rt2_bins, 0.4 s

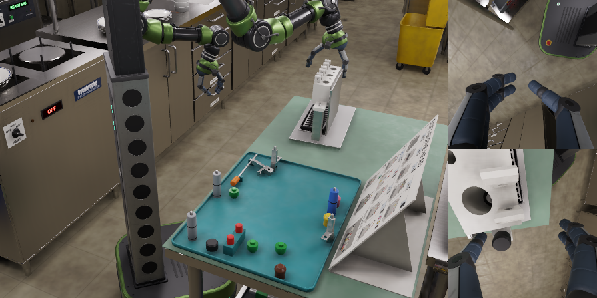R 618 -38 1070, -13 11 -99, -73 66 17, 120, tips 0 -69 145, 12 68 146, -12 68 146. L 249 227 911, 19 1 -98, -98 -4 -19, 20, tips 0 19 145, 12 -18 147, -12 -18 147. Base. Camera -266 -1610 1772, 25 82 -51, 96 -29 0

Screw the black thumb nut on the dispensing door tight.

0 106 140 130 129 129 132 12 128 128 128 128 128 128 128 128 128 128 128 128 128 128 128 213 128 128 128 128 128 128 128 128 128 128 128 128
